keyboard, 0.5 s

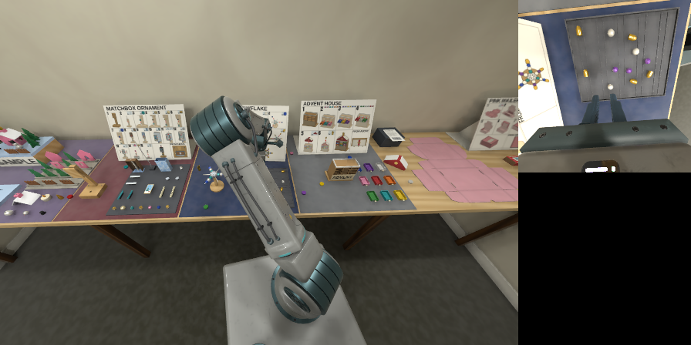R 0 607 579, -1 100 0, 3 0 -100, 20. Base. Camera 712, 0 75 66, 100 0 0

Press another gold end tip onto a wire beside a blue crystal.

> d104 f43 w40
